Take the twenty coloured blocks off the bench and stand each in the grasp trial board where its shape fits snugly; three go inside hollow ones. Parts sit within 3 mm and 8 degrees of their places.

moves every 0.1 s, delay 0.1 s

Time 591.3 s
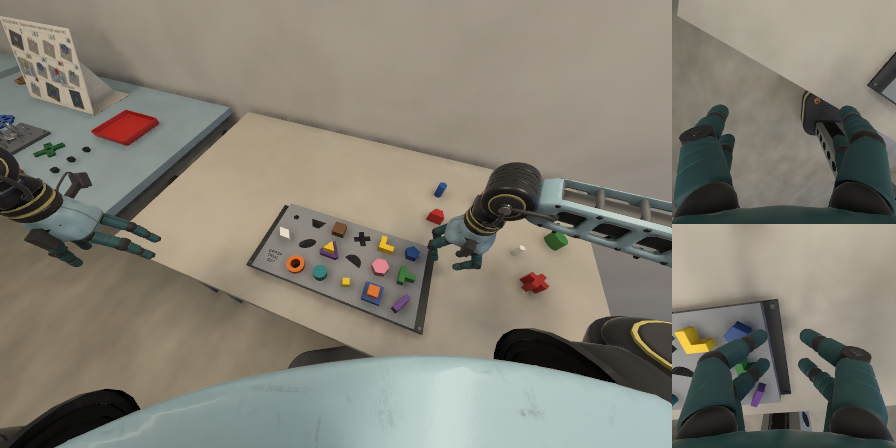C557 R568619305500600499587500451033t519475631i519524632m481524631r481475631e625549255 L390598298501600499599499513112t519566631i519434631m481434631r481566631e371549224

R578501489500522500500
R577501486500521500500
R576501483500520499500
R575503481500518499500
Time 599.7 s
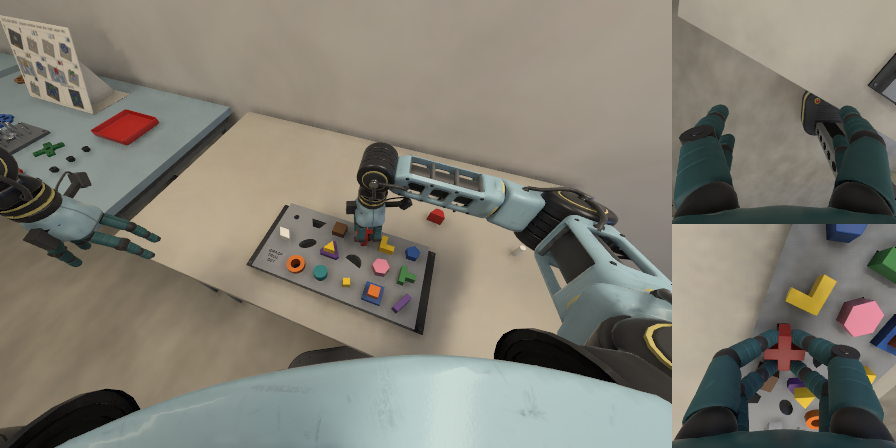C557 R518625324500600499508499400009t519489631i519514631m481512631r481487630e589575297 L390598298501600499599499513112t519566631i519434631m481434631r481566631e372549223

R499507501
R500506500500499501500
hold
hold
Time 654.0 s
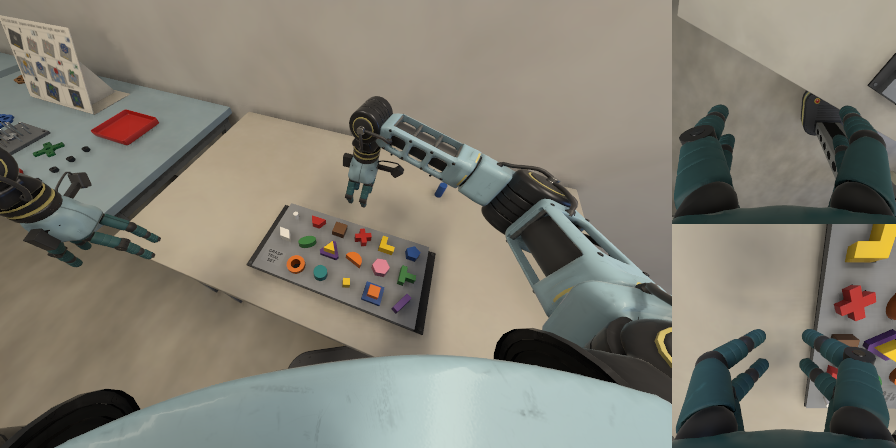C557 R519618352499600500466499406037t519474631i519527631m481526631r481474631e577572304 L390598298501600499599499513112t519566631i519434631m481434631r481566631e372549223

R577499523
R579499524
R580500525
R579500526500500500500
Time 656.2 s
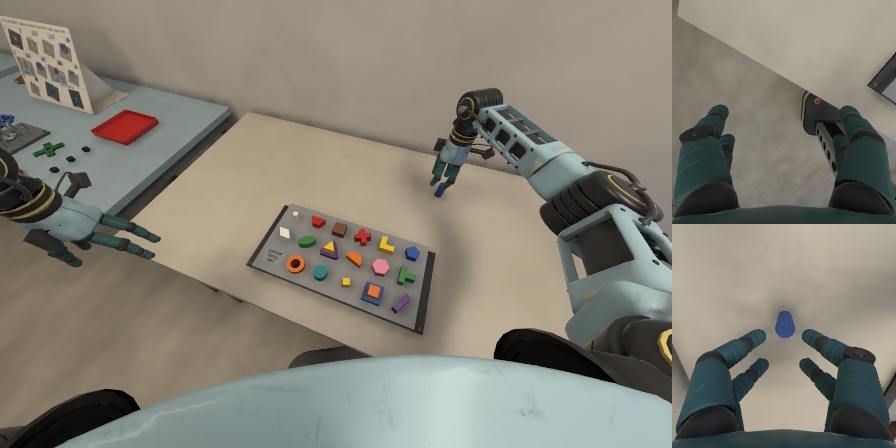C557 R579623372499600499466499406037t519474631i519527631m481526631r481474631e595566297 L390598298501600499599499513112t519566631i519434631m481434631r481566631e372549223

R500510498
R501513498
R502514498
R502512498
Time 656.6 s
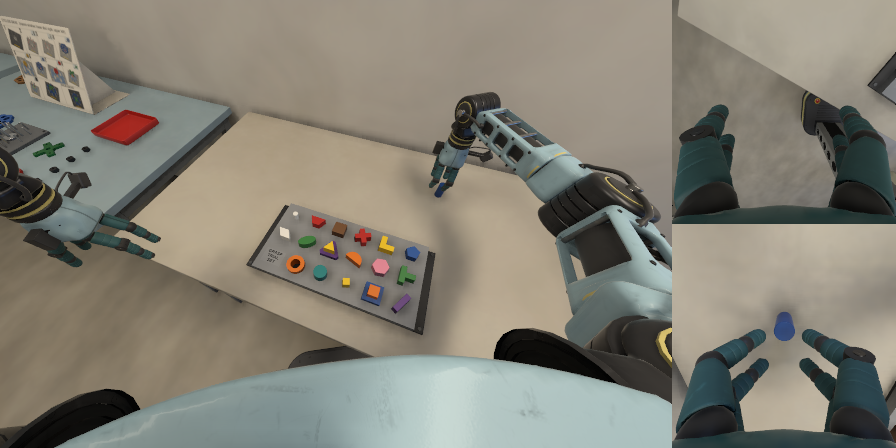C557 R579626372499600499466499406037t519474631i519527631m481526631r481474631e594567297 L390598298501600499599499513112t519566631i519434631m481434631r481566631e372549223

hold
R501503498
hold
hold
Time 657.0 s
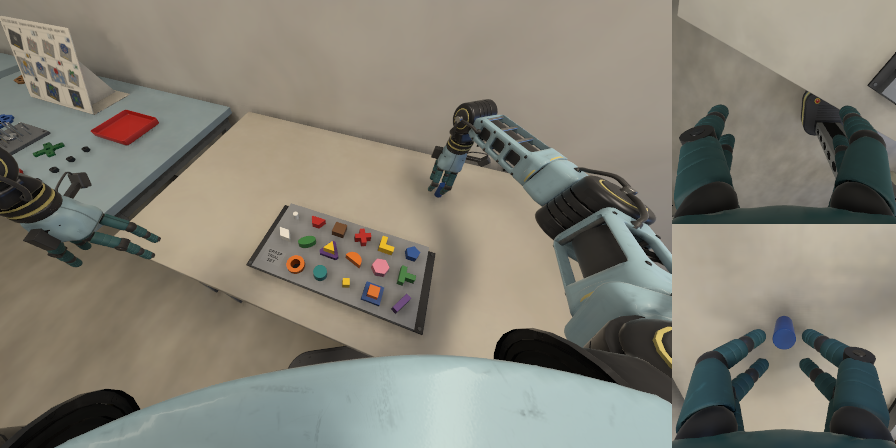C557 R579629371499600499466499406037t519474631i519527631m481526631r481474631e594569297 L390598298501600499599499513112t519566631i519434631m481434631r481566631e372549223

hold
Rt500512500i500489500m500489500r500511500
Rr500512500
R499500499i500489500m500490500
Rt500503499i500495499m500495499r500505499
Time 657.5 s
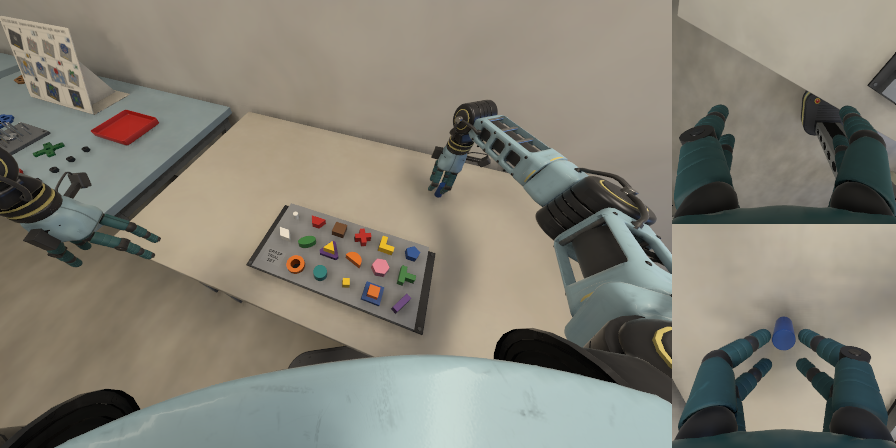C557 R579629371499600499466499406023t519482631i519520631m481519631r481481631e594569297 L390598298501600499599499513112t519566631i519434631m481434631r481566631e372549223

Rt500506497i500490496m500492497r500508497
Rt500510495i500484493m500487494r500513494
hold
R500499499t500511496i500483494m500491496r500509496
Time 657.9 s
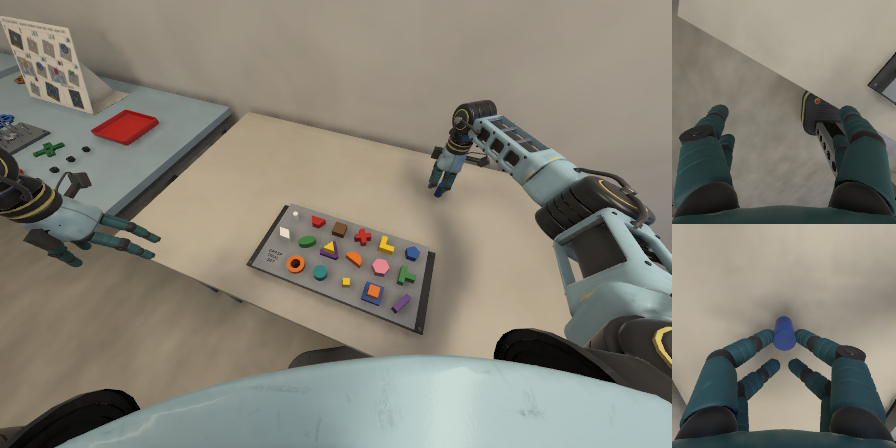C557 R579629371499600499466499406019t519483630i519518631m481510628r481490629e594569297 L390598298501600499599499513112t519566631i519434631m481434631r481566631e372549223

R500493498m500495498
R499483498
R494469495
R485456490
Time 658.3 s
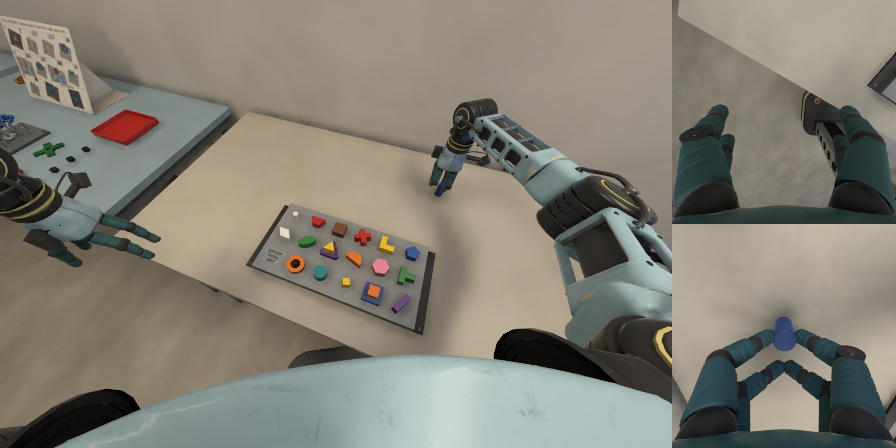C557 R579628371499600499467499406018t519484630i519518631m481507627r481494627e595568297 L390598298501600499599499513112t519566631i519434631m481434631r481566631e372549223

R470455480
R454465469
R442479461
R436490458
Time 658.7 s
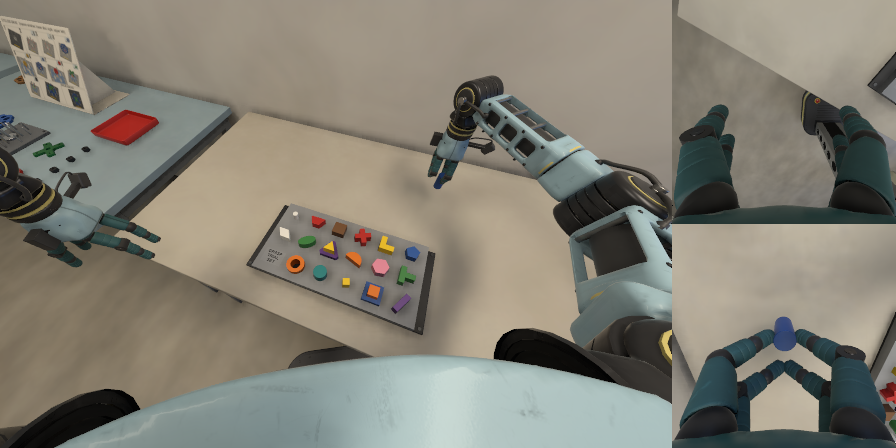C557 R570614366499600500466500406018t519484630i519518631m481506627r481494627e598565295 L390598298501600499599499513112t519566631i519434631m481434631r481566631e372549223

R432497458
R430501460
R429502460
R429501458e474516512
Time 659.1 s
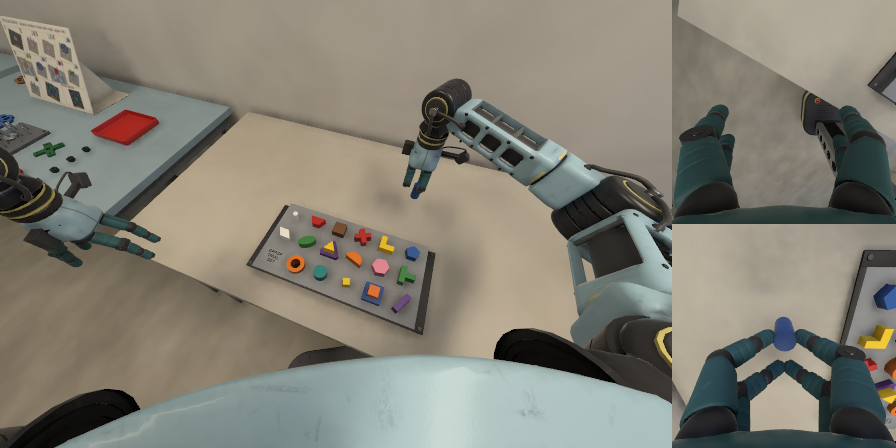C557 R548612353500600500466500406018t519484630i519518631m481506627r481494627e598567295 L390598298501600499599499513112t519566631i519434631m481434631r481566631e372549223

R429500456e469515514
R429499456499501501500e466510516
R428500456e463502518
R428501455e457501518
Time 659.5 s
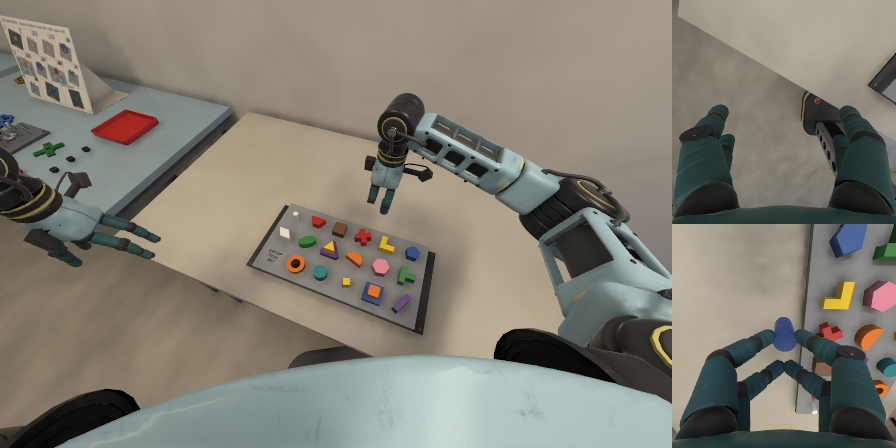C557 R525612340500600500466500406018t519484630i519518631m481506627r481494627e589571299 L390598298501600499599500513112t519566631i519434631m481434631r481566631e372549223

R427502454e452495519
R427502455e446496517
R428501457
R428500457
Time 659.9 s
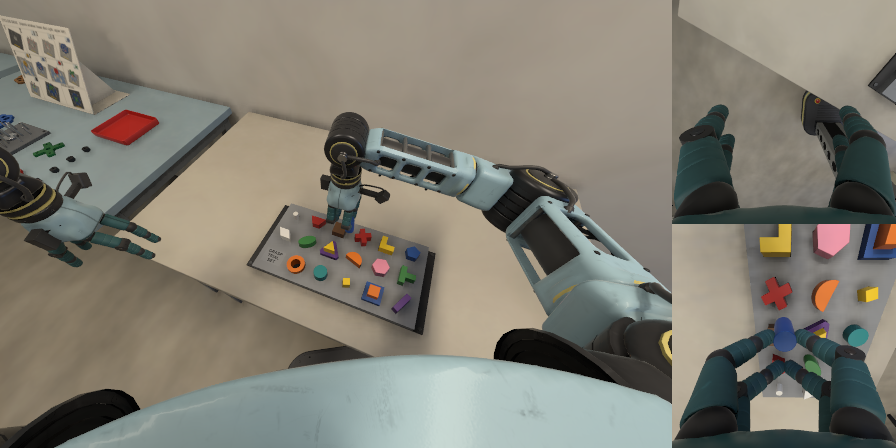C557 R501613325500600500466499406018t519484630i519518631m481506627r481494627e574570306 L390598298501600499599500513112t519566631i519434631m481434631r481566631e372549223

R432501459500501501500t500509497i500482493e438494505
R439506463e443493501
R453511470e456496498
R469515478
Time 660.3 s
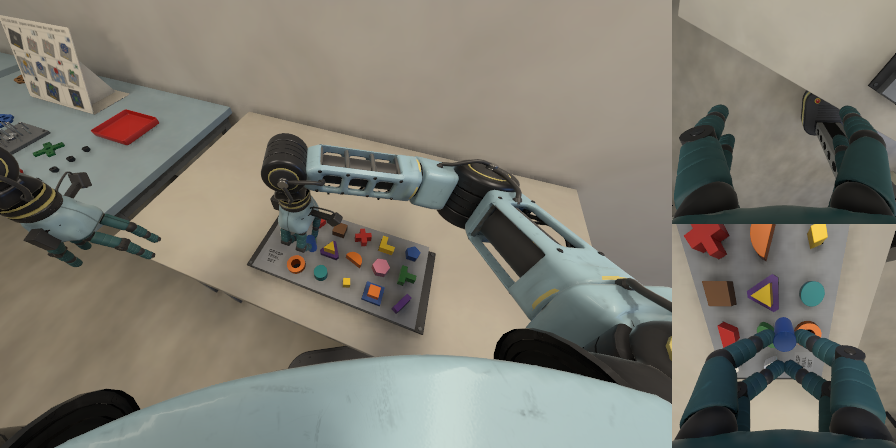C557 R478614312500600499465499406018t519484630i519518631m481506627r481494627e554569308 L390598298501600499599499513112t519566631i519434631m481434631r481566631e372549223

R483515487
R493511493
R498506497
Rt500506498i500488495m500500501r500500501
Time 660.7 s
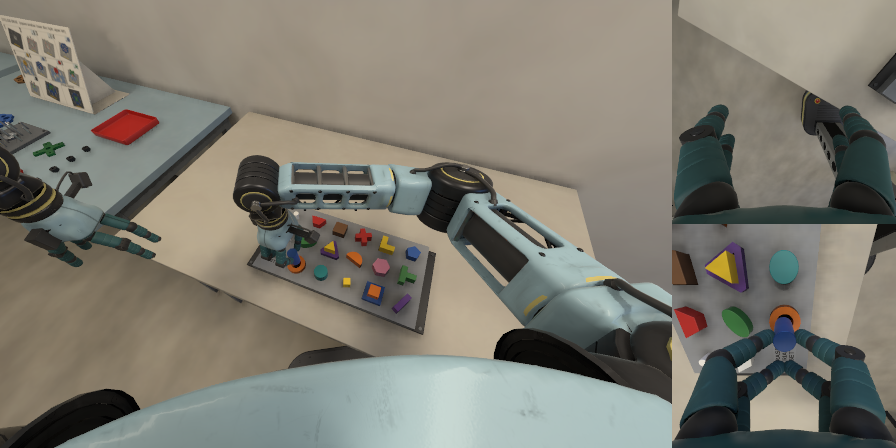C557 R470618307500600499465499406018t519484630i519518631m481506627r481494627e546570307 L391598298501600499599499513112t519566631i519434631m481434631r481566631e372549224

R501501499t500504500i500492497m500504502r500496502
hold
hold
hold
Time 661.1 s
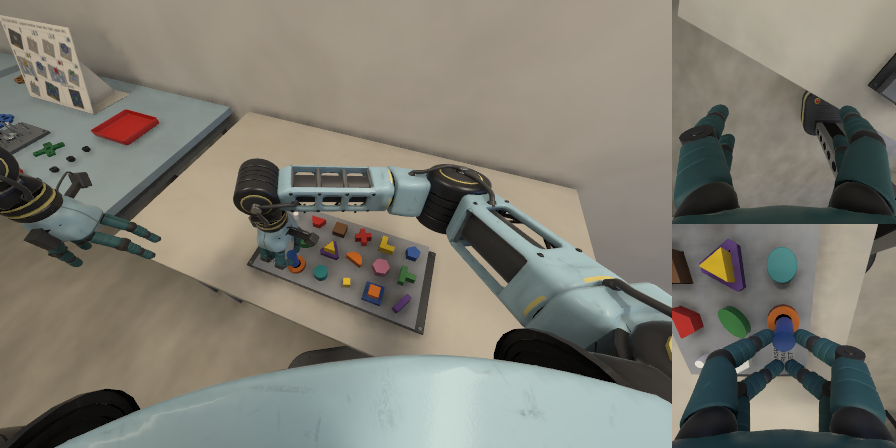C557 R469619306499600499465499406019t519482631i519518631m481509628r481492628e546570307 L390598298501600499599499513112t519566631i519434631m481434631r481566631e372549224

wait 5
R502499499
hold
hold
hold
R502501499502500500500
R503503498504500500500
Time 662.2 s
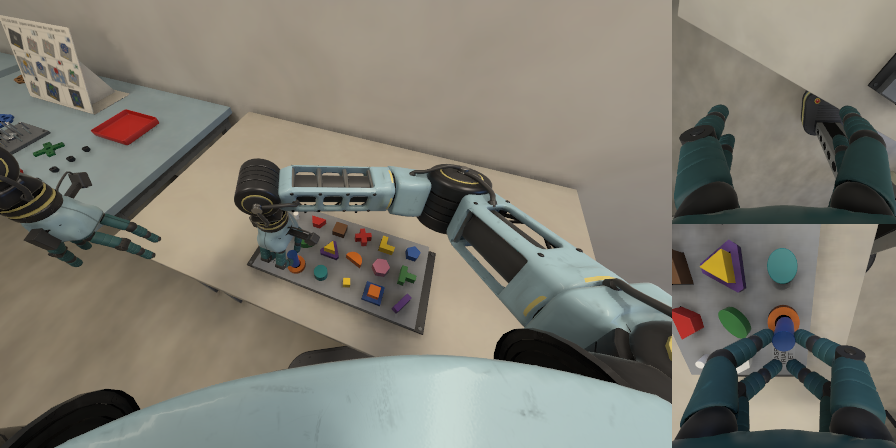C557 R470619306499600499465499406019t519482632i519518631m481510629r481490629e546570307 L390598298501600499599499513112t519566631i519434631m481434631r481566631e372549224

R503505498
R502507498
R501505499501500500500
hold
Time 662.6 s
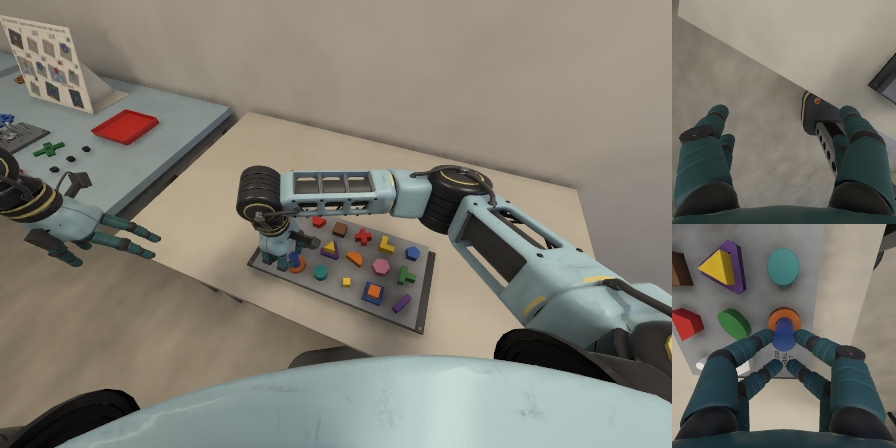C557 R470621306499600503465502406019t519482632i519518631m481510629r481490629e547571307 L390598298501600499599499513112t519566631i519434631m481434631r481566631e372549224

hold
R501500499
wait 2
R501504500
R501509500
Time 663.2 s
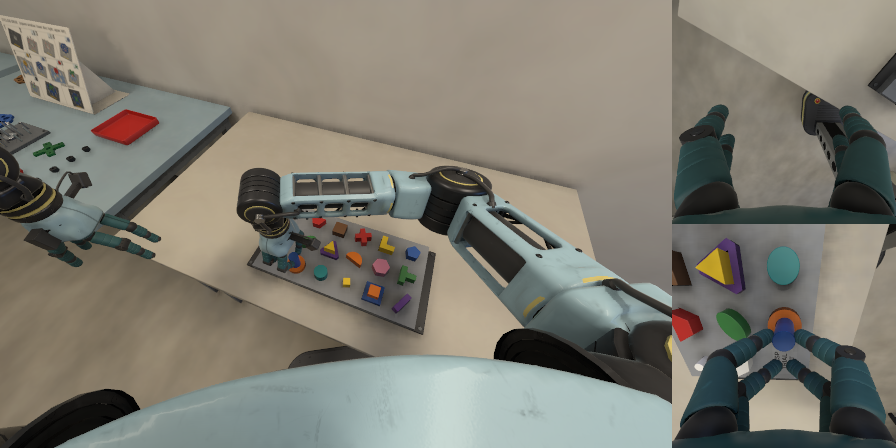C557 R470622306499600503465503406019t519482632i519518631m481510629r481490629e547571306 L390598298501600499599499513112t519566631i519434631m481434631r481566631e372549224

R501513500
R502514499t500506498i500493498
R501512498
R502509498
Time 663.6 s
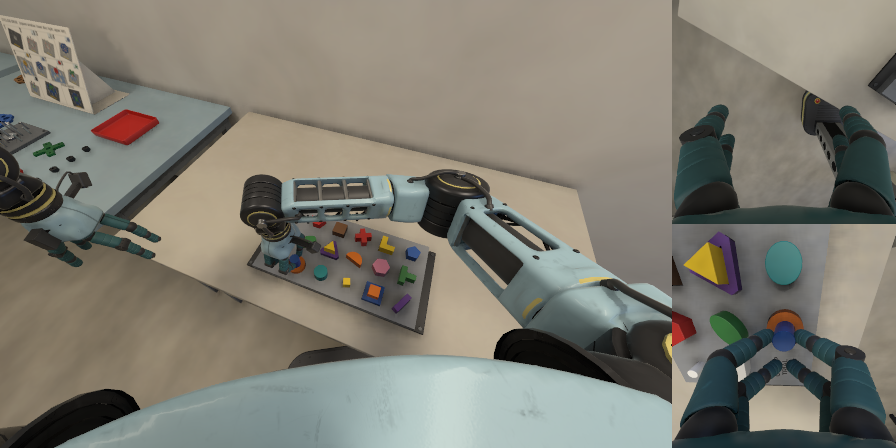C557 R470626306499600503465503406019t519483632i519518631m481510629r481490629e547573306 L390598298501600499599499513112t519566631i519434631m481434631r481566631e372549224

R501505498
hold
hold
R501500499
hold
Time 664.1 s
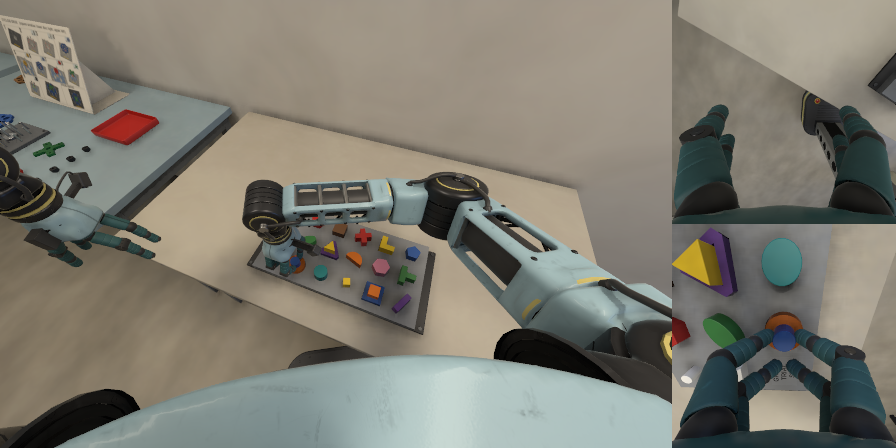C557 R470628306499600503465503406019t519483631i519518631m481510629r481490629e547574306 L390598298501600499599499513112t519566631i519434631m481434631r481566631e372549224

hold
R501499499t500503499i500496499
R501498499t500499500i500501500
Rt500498500i500502500m500502500r500498500
R501496500t500496500i500504500m500505500r500495500
R501488499t500493500i500508500m500510501r500489501
R501476499i500506500m500511502r500489502
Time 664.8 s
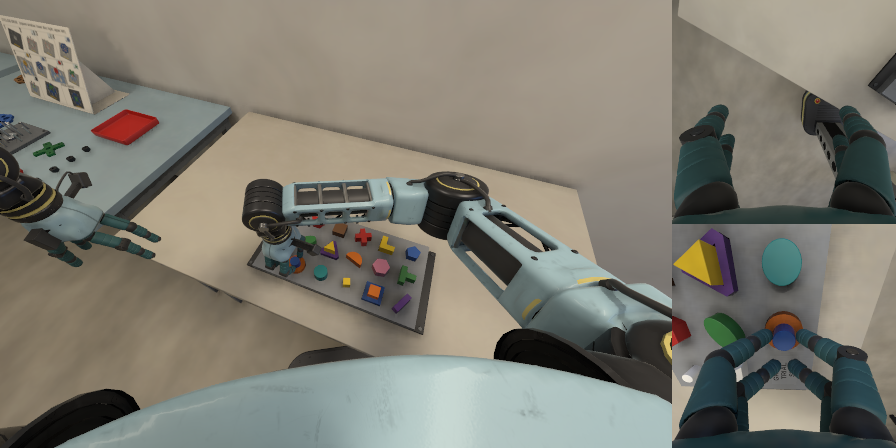C557 R470627306499600503465503406025t519480631i519521631m481513629r481488629e547573306 L390598298501600499599499513112t519566631i519434631m481434631r481566631e372549224

R503460499499500500500t500497500i500502500m500509502r500490502
R508449501498500500500m500506501
R525447504497500500500i500499500m500504501e520472510
R544453506497500500500r500498500e539471510
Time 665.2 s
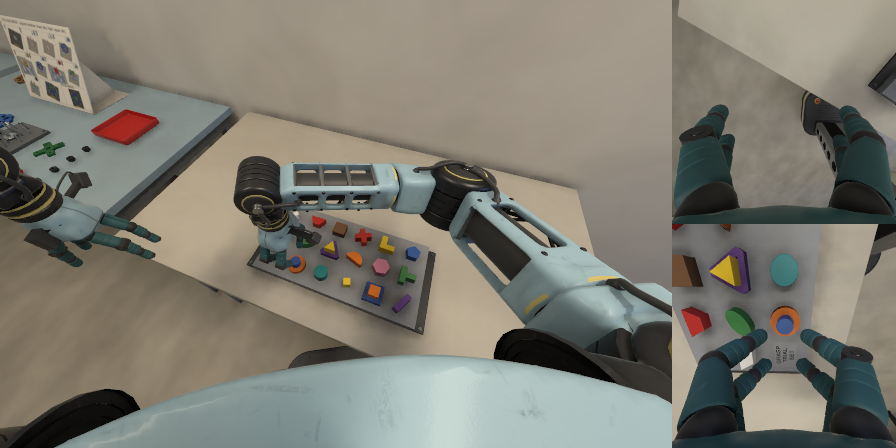C557 R471614306499600502465502406033t519475631i519525631m481523631r481477631e547569307 L390598298501600499599499513112t519566631i519434631m481434631r481566631e372549224

R562466507e558471507
R573479507498500499500r500499500e570477500
R578489507e574485492
R579495508e573492484
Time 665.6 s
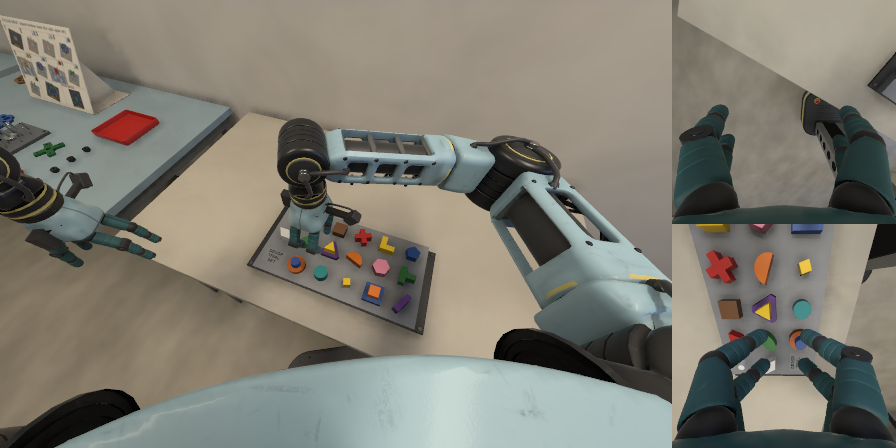C557 R491604309498600500465500406033t519475631i519525631m481524631r481476631e564561310 L390599298501600499599499513112t519566631i519434631m481434631r481566631e372549223

R578498510499500499500
R577500511
R573502510
R565503508
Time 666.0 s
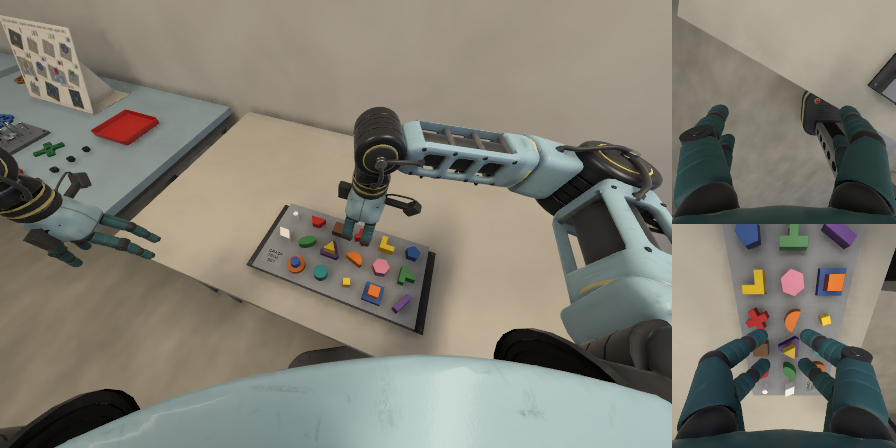C557 R516602313498600500465499406033t519475631i519525631m481524631r481476631e589558303 L390598298501600499599499513112t519566631i519434631m481434631r481566631e372549223

R552504504
R538505502
R523505501
R513505501
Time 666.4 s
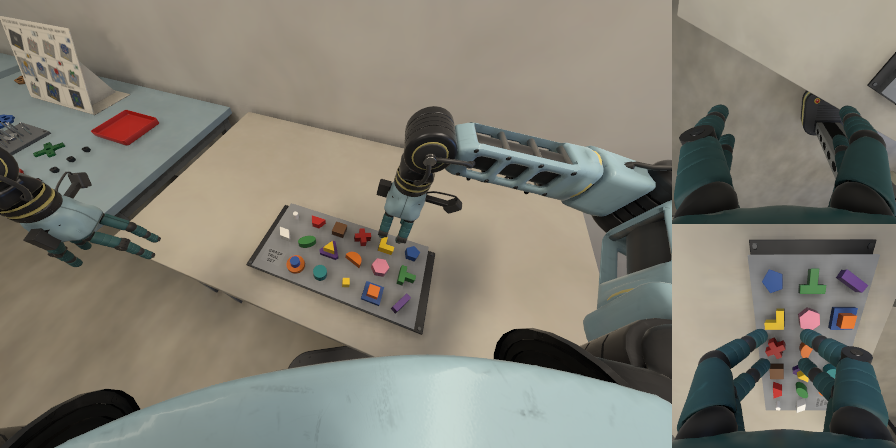C557 R532604315498600500465499406033t519475631i519525631m481524631r481476631e604557292 L390598298501600499599499513112t519566631i519434631m481434631r481566631e372549224

hold
hold
hold
hold
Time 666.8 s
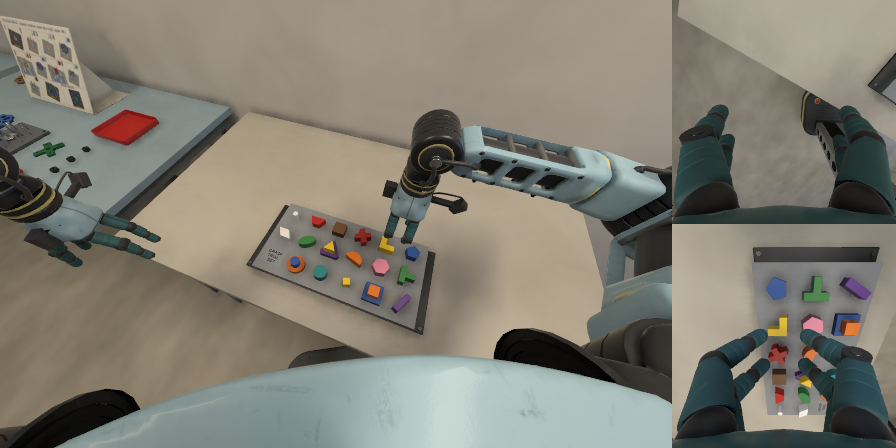C557 R534605315499600499465499406033t519475631i519525631m481524631r481476631e606557290 L390598298501600499599499513112t519566631i519434631m481434631r481566631e372549224

hold
hold
hold
hold
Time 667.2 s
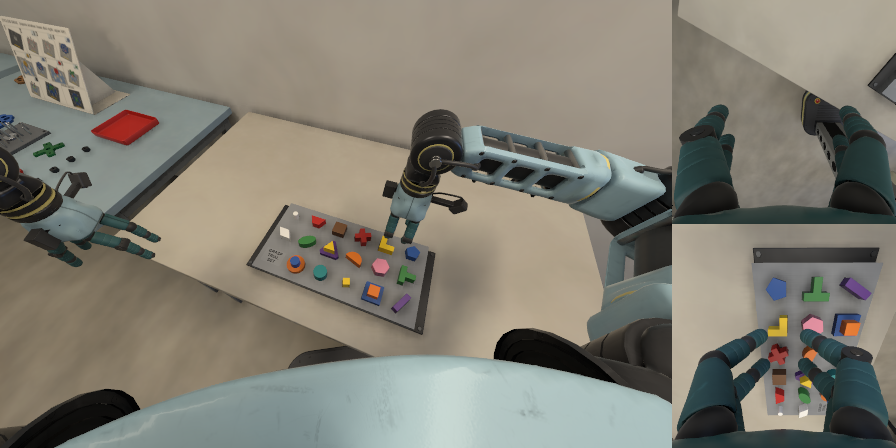C557 R534605315499600499465499406033t519475631i519525631m481524631r481476631e606557290 L390598298501600499599499513112t519566631i519434631m481434631r481566631e372549224

hold
hold
hold
hold
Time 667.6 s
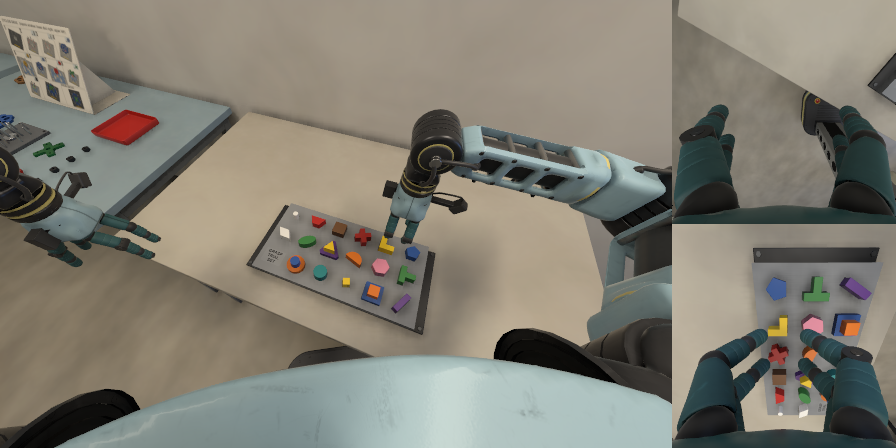C557 R534605315499600499465499406033t519475631i519525631m481524631r481476631e606557290 L390598298501600499599499513112t519566631i519434631m481434631r481566631e372549224

done
